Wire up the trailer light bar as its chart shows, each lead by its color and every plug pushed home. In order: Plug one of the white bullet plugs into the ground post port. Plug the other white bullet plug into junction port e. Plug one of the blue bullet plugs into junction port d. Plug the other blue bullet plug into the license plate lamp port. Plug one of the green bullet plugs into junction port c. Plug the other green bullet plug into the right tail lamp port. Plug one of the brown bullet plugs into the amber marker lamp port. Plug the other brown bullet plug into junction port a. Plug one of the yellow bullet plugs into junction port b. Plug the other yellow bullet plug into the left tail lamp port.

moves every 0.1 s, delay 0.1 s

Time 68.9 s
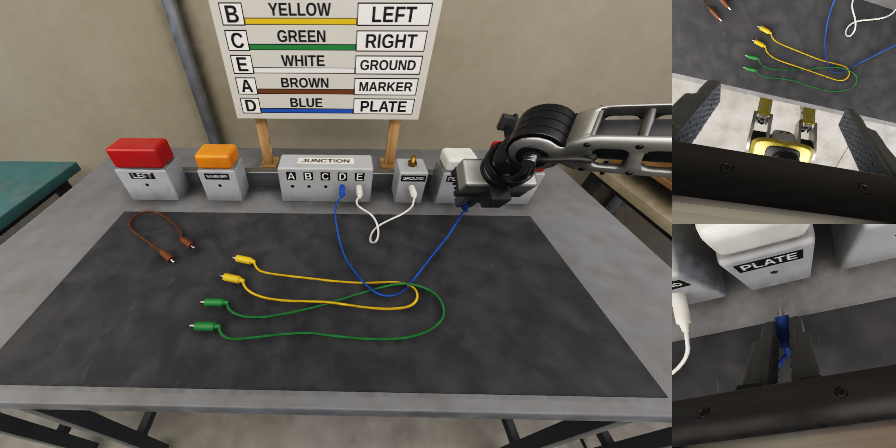C543 R562585362500587550600500500012e608517283 L472491329500600500600500500110e435470277 E500543

R500501504
R500500501
hold
hold
R500500501
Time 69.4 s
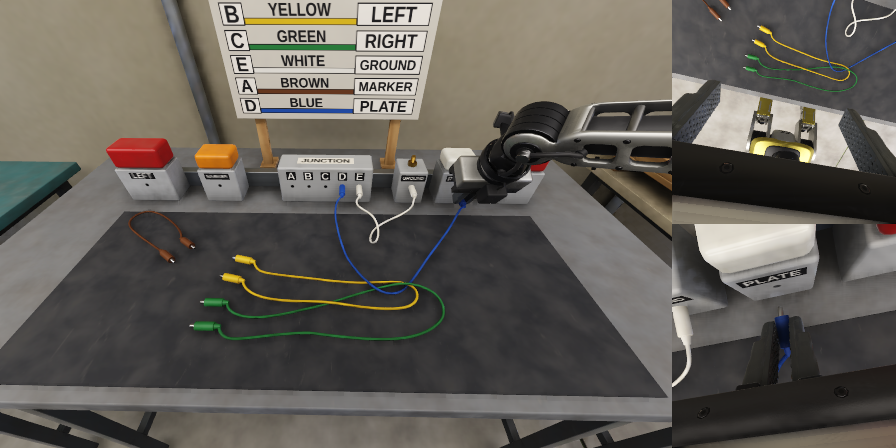C543 R562585364500587550600500500012e608518284 L472491329500600500600500500110e435470277 E500543

R500499503
R501499505
R501500505
R501500505
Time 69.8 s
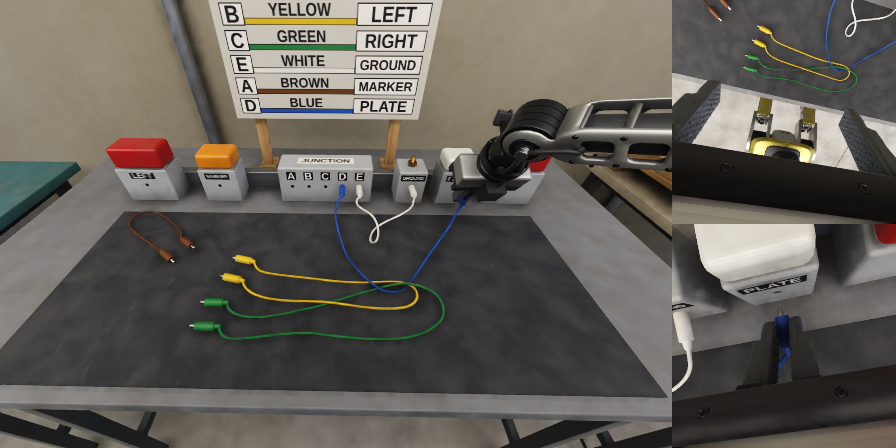C543 R563585365500587550600500500012e607518285 L472491329500600500600500500110e435470277 E500543

R500499506
R500499506
hold
R501500502
